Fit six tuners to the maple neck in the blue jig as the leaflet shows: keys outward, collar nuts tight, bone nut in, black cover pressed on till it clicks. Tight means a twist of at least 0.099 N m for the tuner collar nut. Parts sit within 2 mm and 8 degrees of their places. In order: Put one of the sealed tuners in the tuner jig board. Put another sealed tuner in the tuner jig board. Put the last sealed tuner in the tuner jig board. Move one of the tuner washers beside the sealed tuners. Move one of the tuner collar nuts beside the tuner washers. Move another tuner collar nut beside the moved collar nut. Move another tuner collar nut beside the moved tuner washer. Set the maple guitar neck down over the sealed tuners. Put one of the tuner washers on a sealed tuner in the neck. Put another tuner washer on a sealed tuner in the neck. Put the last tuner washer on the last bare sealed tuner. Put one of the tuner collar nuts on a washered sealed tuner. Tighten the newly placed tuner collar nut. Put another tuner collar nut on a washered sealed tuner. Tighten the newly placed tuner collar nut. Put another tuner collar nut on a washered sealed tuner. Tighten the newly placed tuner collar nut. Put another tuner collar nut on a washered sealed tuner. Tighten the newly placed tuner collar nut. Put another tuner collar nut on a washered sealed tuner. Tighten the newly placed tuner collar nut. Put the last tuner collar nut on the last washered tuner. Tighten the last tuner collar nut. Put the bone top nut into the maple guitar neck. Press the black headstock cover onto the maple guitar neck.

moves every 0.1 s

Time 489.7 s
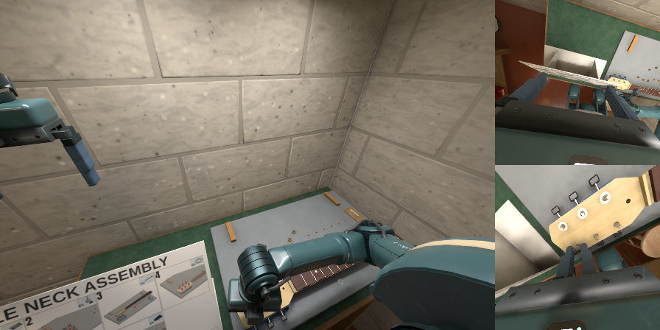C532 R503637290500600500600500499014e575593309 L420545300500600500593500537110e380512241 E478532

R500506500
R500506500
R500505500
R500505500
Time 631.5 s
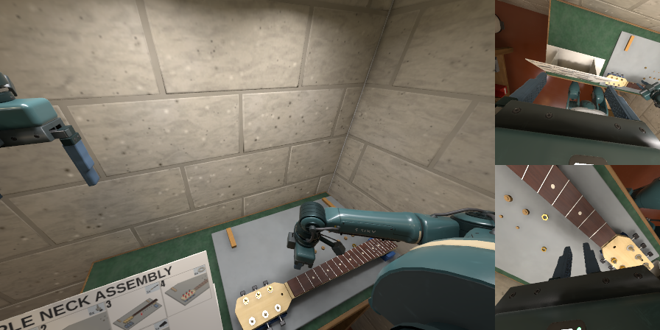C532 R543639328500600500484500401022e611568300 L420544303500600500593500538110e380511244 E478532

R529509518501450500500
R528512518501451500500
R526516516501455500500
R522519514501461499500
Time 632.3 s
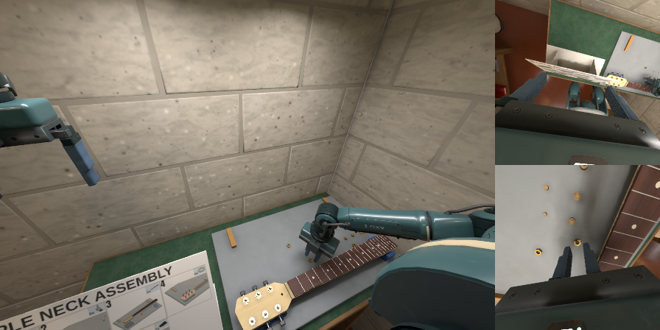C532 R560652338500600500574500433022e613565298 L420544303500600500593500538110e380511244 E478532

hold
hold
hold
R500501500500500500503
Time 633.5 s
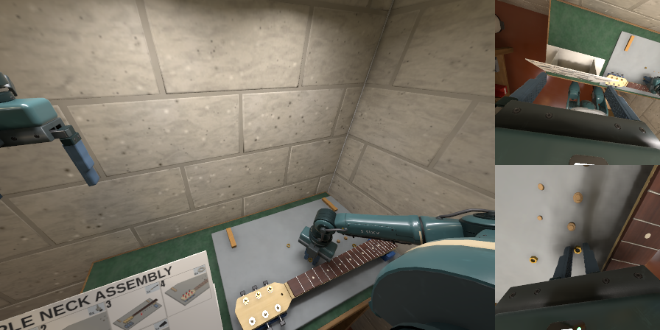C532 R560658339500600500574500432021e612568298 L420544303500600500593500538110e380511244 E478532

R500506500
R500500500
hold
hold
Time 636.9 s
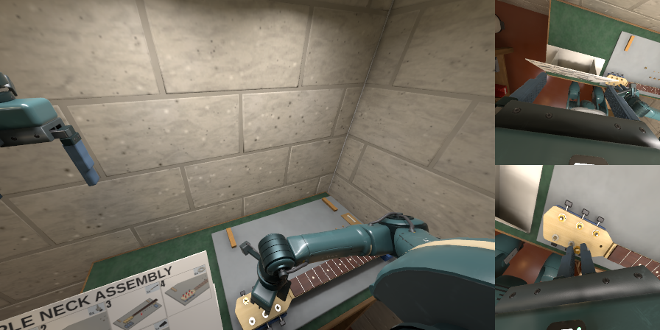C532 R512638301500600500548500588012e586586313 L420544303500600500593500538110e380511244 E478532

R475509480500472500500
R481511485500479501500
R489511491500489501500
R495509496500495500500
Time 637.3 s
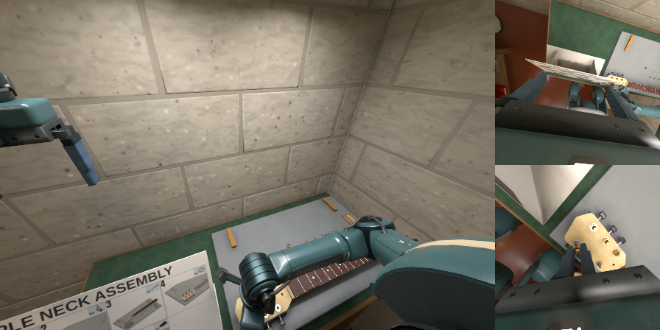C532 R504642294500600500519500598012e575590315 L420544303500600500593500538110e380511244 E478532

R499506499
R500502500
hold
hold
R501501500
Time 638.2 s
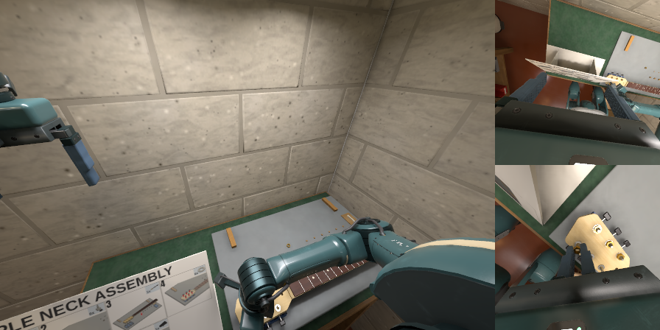C532 R504646294500600500517500598012e575591314 L420544303500600500593500538110e380511244 E478532

R500506500
R500506500
R500506500
R500504500
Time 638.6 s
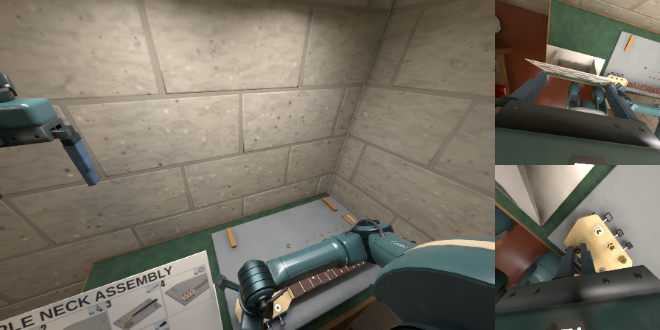C532 R504648294500600500518500598012e575591314 L420544303500600500593500538110e380511244 E478532

hold
hold
R500501499500508501500
R500500499500519501500
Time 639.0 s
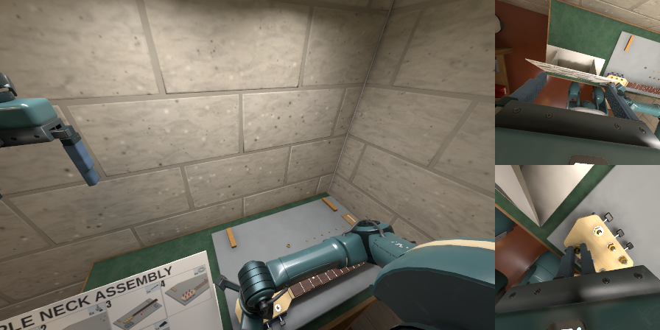C532 R504649294500600500521500598012e576592313 L420544303500600500593500538110e380511244 E478532

R500500500499535500500
R499500500498549500500
R499500500498557500500e503518480
R499500500499558500500
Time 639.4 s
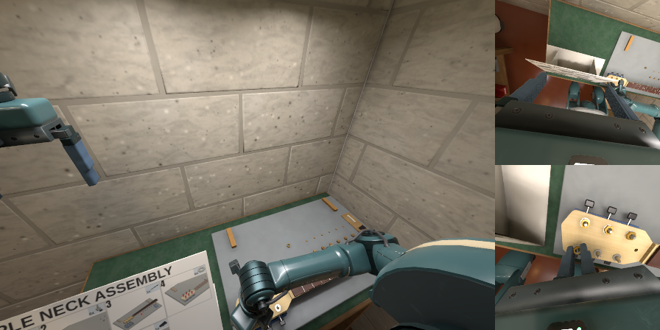C532 R504649294500600500575500566012e577597308 L420544303500600500593500538110e380511244 E478532

R499500500499559501500
R499500500499559501500e502512483
R499500500499558501500e500505492
R499499500498558501500e500501498
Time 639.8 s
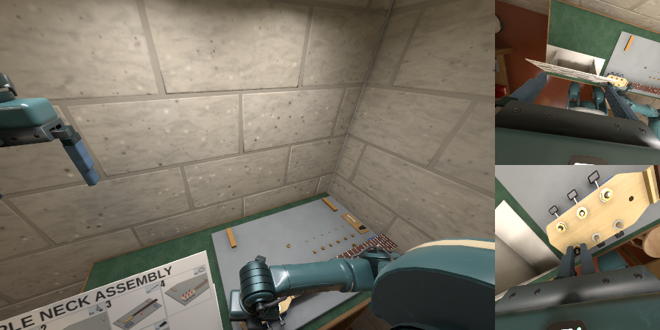C532 R504649294500600500599500488012e577602301 L420544303500600500593500538110e380511244 E478532

R499499500498558501500e500501498
R499499500498556501500e500501499
R499499500499551500500e499502498
R499499500499539500514e499499502
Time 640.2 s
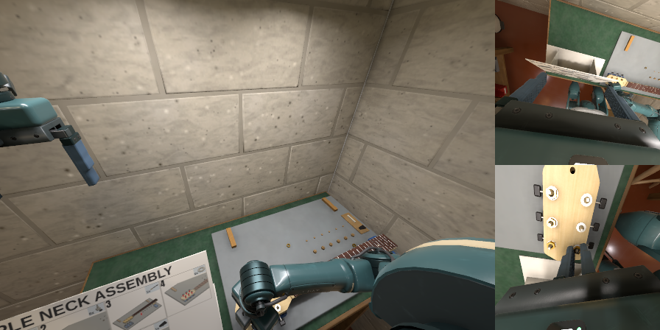C532 R504649294500600500562500421012e578602300 L420544303500600500593500538110e380511244 E478532

R499500500500515500509
R499500500500490500500
R500501500501466500500
R501500500501451500500
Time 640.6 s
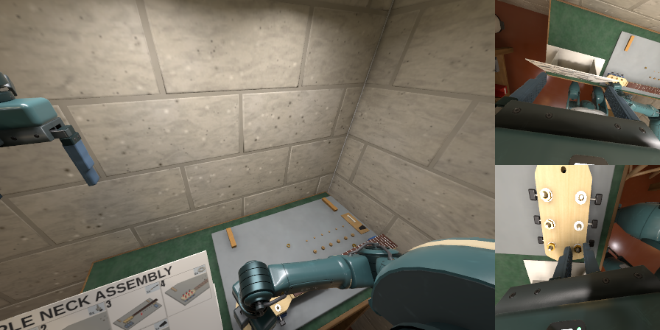C532 R504649294500600500566500425021e577600304 L420544303500600500593500538110e380511244 E478532

R501500499501443500500
R501500500501442500500
R501500500501442500500
R501500500501442500500
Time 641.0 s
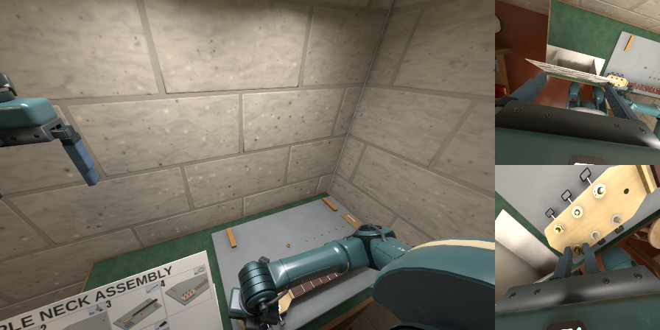C532 R504649294500600500600500497021e576593312 L420544303500600500593500538110e380511244 E478532

R501500500501442500500
R501501500500443500500
R500500500500450500500e495488511
R500500500501462500488
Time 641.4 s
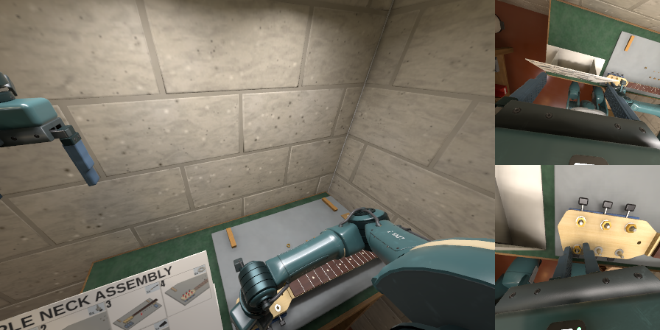C532 R504649294500600500572500570021e574586319 L420544303500600500593500538110e380511244 E478532

R500500499500485500500
R500500500500509500500
R500500500499533500500
R499500500499549500495
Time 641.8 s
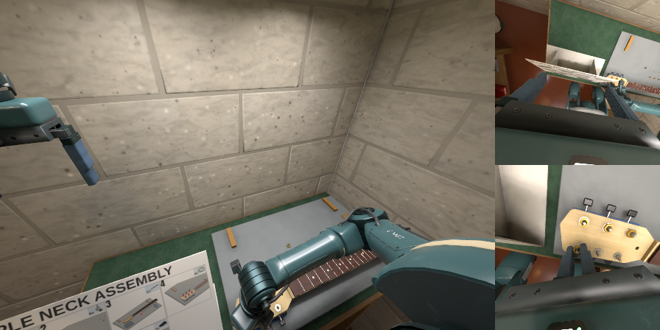C532 R504649294500600500576500565013e574586318 L420544303500600500593500538110e380511244 E478532

R499500500499557500500
R499499500499559500500
R499499500499559500504
R499499500499558500500
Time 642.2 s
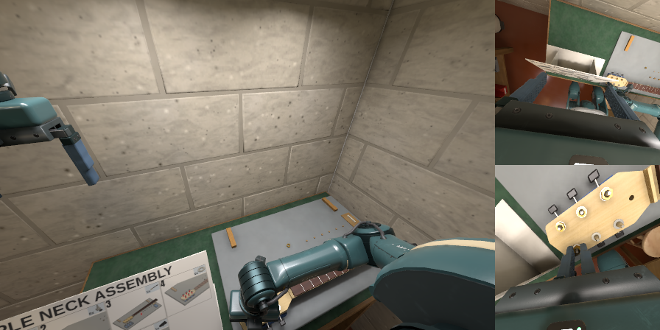C532 R504649293500600500599500488012e576593312 L420544303500600500593500538110e380511244 E478532

R499499500499558501500
R499499501499557501500e504517478
R499499501499551501500
R499499500499539500514
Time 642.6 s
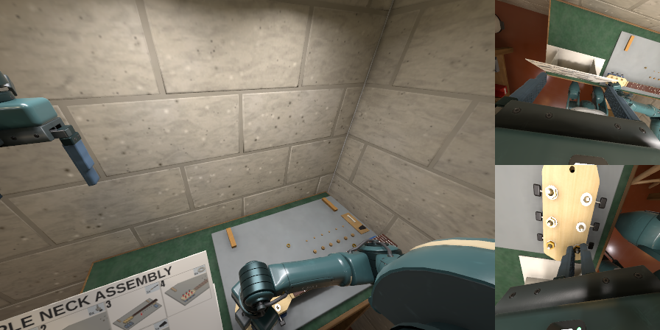C532 R504649293500600500561500421012e577600303 L420544303500600500593500538110e380511244 E478532

R499499500500515500509
R500501500500490500500
R501501500501466500500
R501501499501450500500
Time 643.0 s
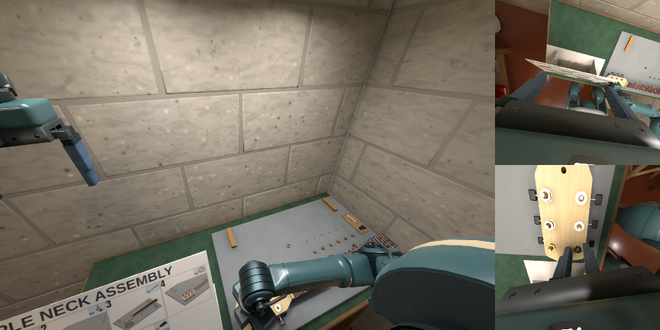C532 R504649294500600500566500425021e577599304 L420544303500600500593500538110e380511244 E478532

R501500499501443500500
R501500500501442500500
R500500500501442500500e497485516
R501500500501442500500
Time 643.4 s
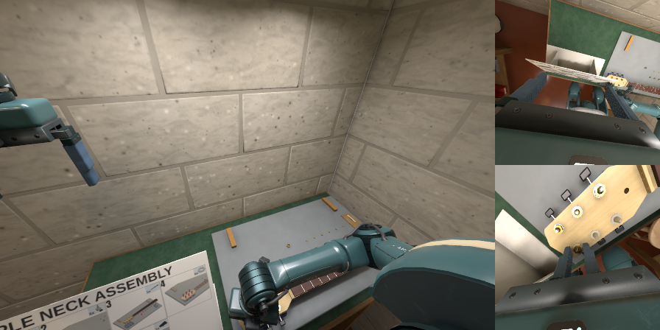C532 R504649293500600500600500498021e576592312 L420544303500600500593500538110e380511244 E478532

R501500500501442500500
R501500500501443500500
R500500500501450500500
R500500500500460500500
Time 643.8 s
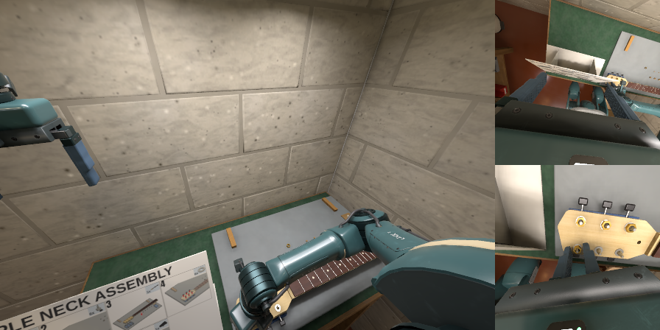C532 R504649294500600501572500569021e574586318 L420544303500600500593500538110e380511244 E478532

R500500500500476500500
hold
hold
hold
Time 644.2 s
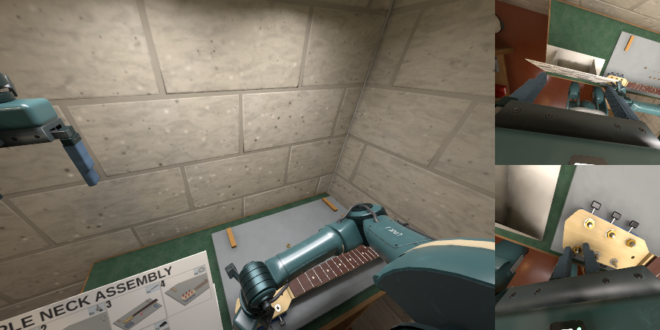C532 R504649294499600500556500583021e573584320 L420544303500600500593500538110e380511244 E478532

R500500500500509499488
R500500500500519499500
R500500500499535500500
R499500499499549501500
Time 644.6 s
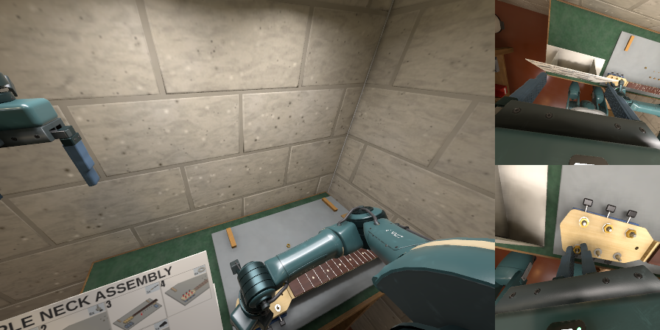C532 R504649294500600500576500566014e574586318 L420544303500600500593500538110e380511244 E478532

R499500500499557500500
R499500500499558500500e506519482
R499500500499558500490
R499500500499558500500
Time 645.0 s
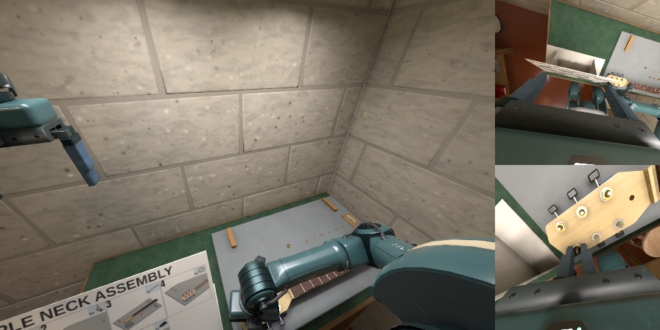C532 R504649293500600500599500488014e576594311 L420544303500600500593500538110e380511244 E478532

R499499501499558500500
R499499501499557501500
R499499501500550501504
R499499500500539500514
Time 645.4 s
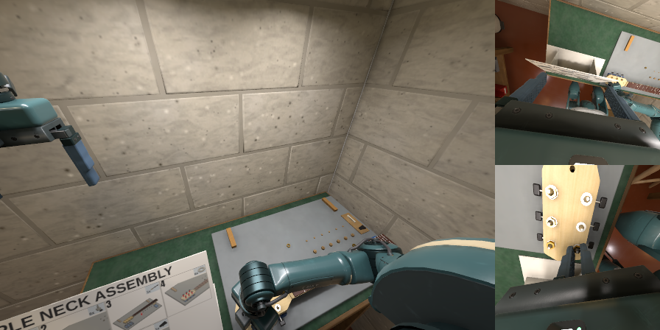C532 R504649294500600500562500421012e577600304 L420544303500600500593500538110e380511244 E478532

R500499500500515500509
R501501500500490500500
R500501500501466500500
R500501500501450500500e498488516
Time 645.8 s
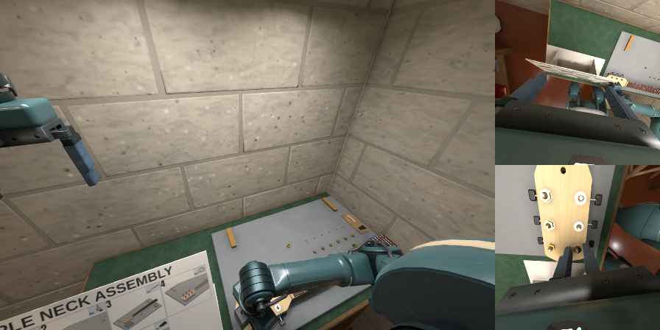C532 R504649294500600500566500425021e577599305 L420544303500600500593500538110e380511244 E478532

R501500500501443500500
R501500499501442500500
R501500499501442500500
R501500499501443500500
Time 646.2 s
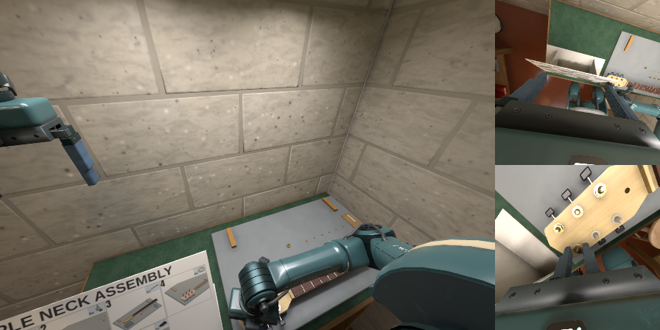C532 R504649293500600500600500498021e576592313 L420544303500600500593500538110e380511244 E478532

R501500500501442500500
R501500500501443499500
R501500501501450499500e495488511
R500500500500461500488
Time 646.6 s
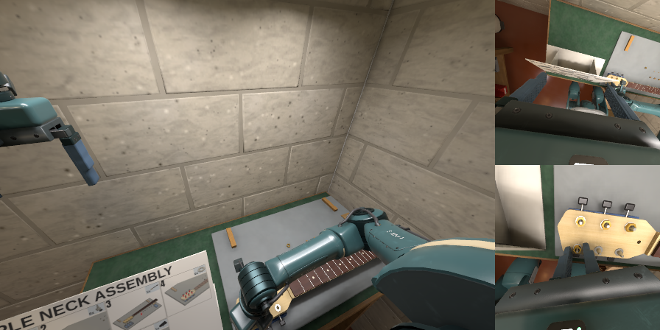C532 R504649294500600500572500569021e573586319 L420544303500600500593500538110e380511244 E478532

R500501500500485500500
R500500500500510500500
R500500499499534500500
R499500500499549500500
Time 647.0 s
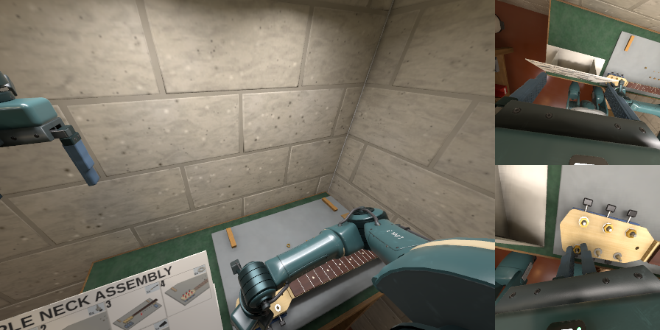C532 R504649294500600500576500565014e574586318 L420544303500600500593500538110e380511244 E478532

R499500500499557500494
R499500500499559500500
R499500500499558500504
R499499500499558501500
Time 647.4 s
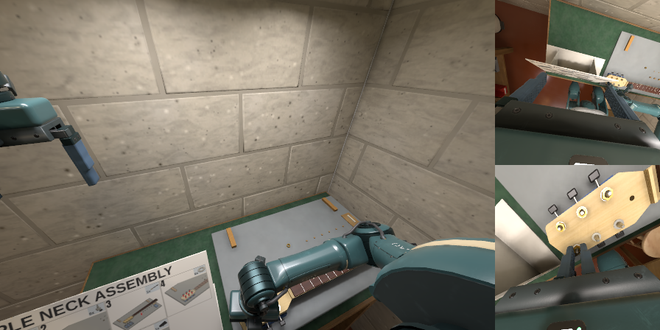C532 R504649293500600500599500489012e576593312 L420544303500600500593500538110e380511244 E478532

R499499500499559501500
R499499500499557500500
R499499500499550500500
R499499500499538501514e502512484
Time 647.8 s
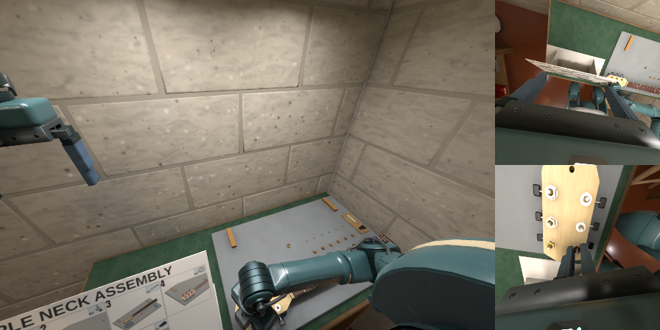C532 R504649293501600500561500421012e577599304 L420544303500600500593500538110e380511244 E478532

R499499500500515501509
R500501500500491500500
R500501500501466500500
R501501500501450500500
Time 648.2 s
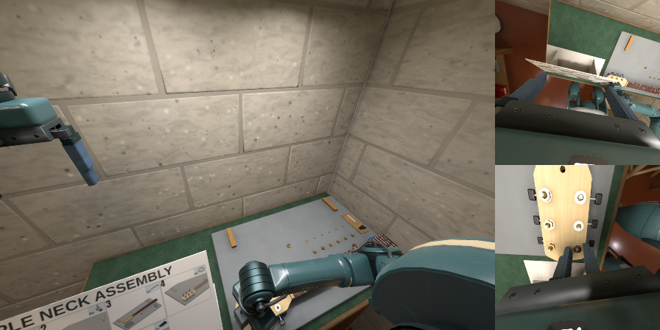C532 R503649293500600500566500425021e577599305 L420544303500600500593500538110e380511244 E478532

R501500500501443500500
R501500500501442500500
R501500500501442500500e496485516
R501500500501442500500
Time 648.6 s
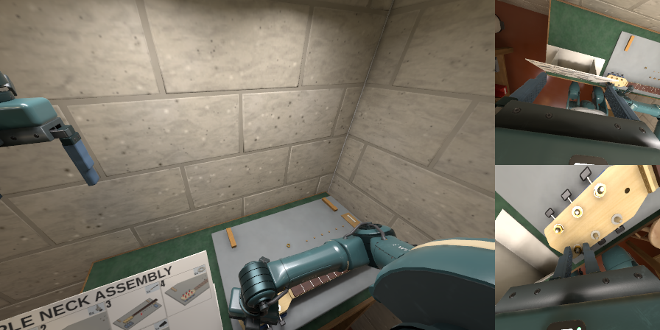C532 R504649294500600500600500497021e576592313 L420544303500600500593500538110e380511244 E478532

R501500499501441500500
R501500500501443500500
R501500500501450500500
R501500500501462500488
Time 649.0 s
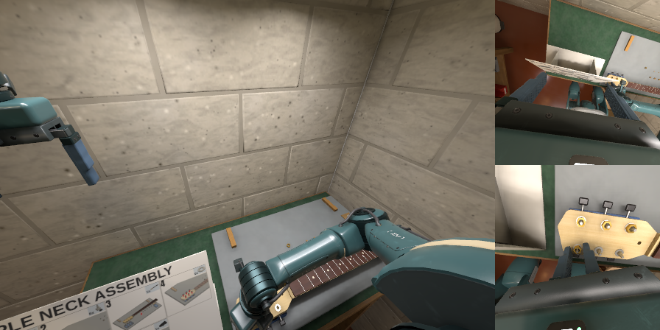C532 R504649294500600500572500570021e574585319 L420543303500600500593500538110e380511244 E478532

R500500499500485500500
R500500500500510499500
R499500500499534500500
R499500500499549500500
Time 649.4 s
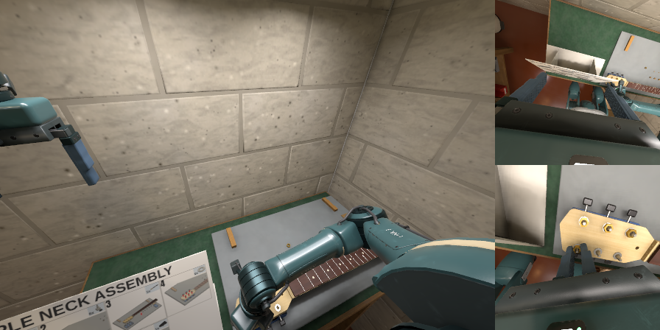C532 R504649293500600500576500565014e574586318 L420543303500600500593500538110e380511244 E478532

R499500500499557500494
R499500500499558500500e506518482
R499499500499558500504
R499499501499559500500
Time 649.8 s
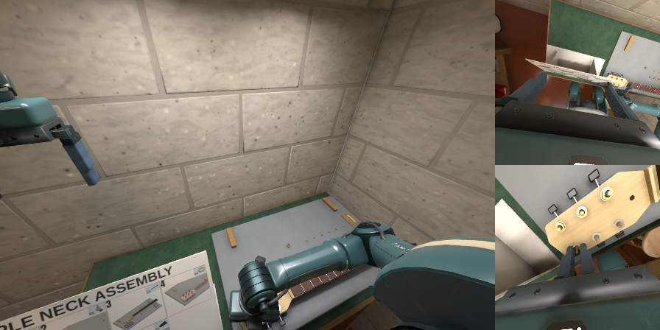C532 R504649293500600500599500488012e576593312 L421544303500600500593500538110e380511244 E478532

R499499501499558501500
R499499501499556501500
R499499500499550500500
R499499500499540500500
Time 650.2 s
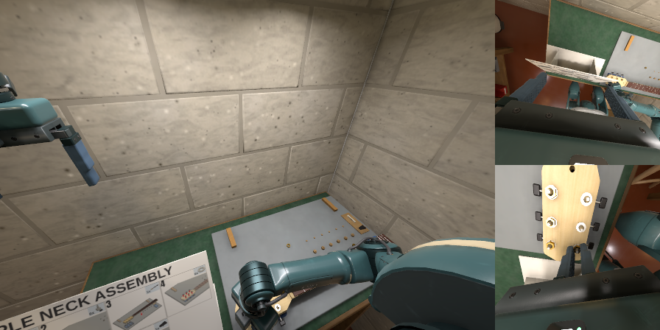C532 R504649294500600500562500421012e577599304 L420544303500600500593500538110e380511244 E478532

R499499500500523500500
R500499500500509501500
hold
hold
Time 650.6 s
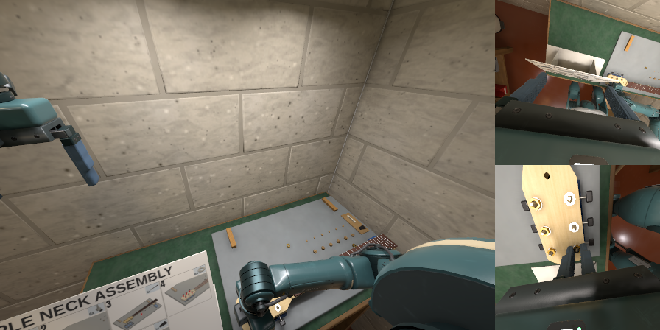C532 R504649294500600500543500410012e578601302 L420544303500600500593500538110e380511244 E478532

hold
hold
R499499500
hold
R499498500
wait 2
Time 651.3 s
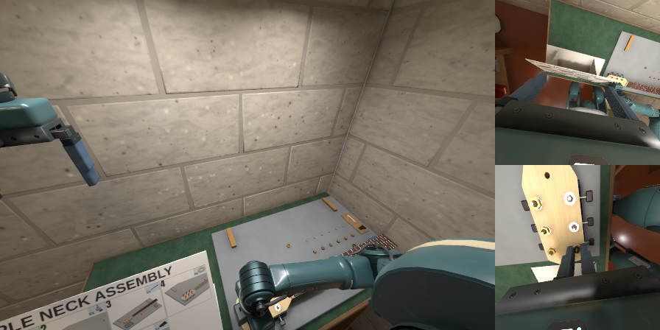C532 R504649293500600500544500410012e577601302 L420544303500600500593500538110e380511244 E478532

hold
R500499500501491500514
R500499500501481500509e499497505
R501500499501464500500
